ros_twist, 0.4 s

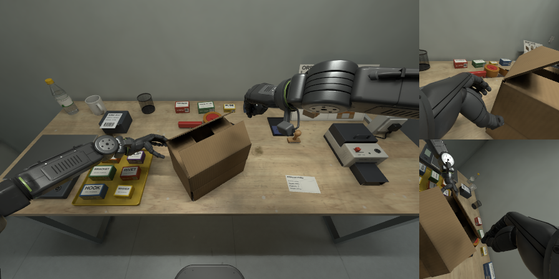R 484 -114 1243, 33 0 -94, 65 73 23, 0, tips 11 43 102, 18 39 104, 3 42 105, -10 42 102, -23 44 92. L 533 177 1022, -13 -78 -61, -99 16 0, 55, tips 13 -6 104, 17 -73 106, 3 -73 105, -11 -74 103, -24 -75 92. Base. Head 0 49. Camera 132 1 1538, 66 0 -75, 0 -100 0

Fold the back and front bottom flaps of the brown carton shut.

right_twist: {linear: {x: 0.000, y: 0.000, z: 0.000}, angular: {x: 0.00, y: 0.00, z: 0.00}}
right_gripper: {position: 0.000}
right_thumb: {thumb_x: 0.000, thumb_y: 0.000, thumb_z: 0.000}
right_index: {index_x: 0.000, index_y: 0.000, index_z: 0.000}
right_middle: {middle_x: 0.000, middle_y: 0.000, middle_z: 0.000}
right_ring: {ring_x: 0.000, ring_y: 0.000, ring_z: 0.000}
right_little: {little_x: 0.000, little_y: 0.000, little_z: 0.000}
left_twist: {linear: {x: -0.017, y: -0.105, z: 0.000}, angular: {x: 0.00, y: 0.00, z: 0.00}}
left_gripper: {position: 0.055}
left_thumb: {thumb_x: 0.000, thumb_y: 0.000, thumb_z: 0.000}
left_index: {index_x: 0.000, index_y: 0.000, index_z: 0.000}
left_middle: {middle_x: 0.000, middle_y: 0.000, middle_z: 0.000}
left_ring: {ring_x: 0.000, ring_y: 0.000, ring_z: 0.000}
left_little: {little_x: 0.000, little_y: 0.000, little_z: 0.000}
cmd_vel: {linear: {x: 0.000, y: 0.000}, angular: {z: 0.000}}
head: {pan: 0.00, tilt: 0.00}
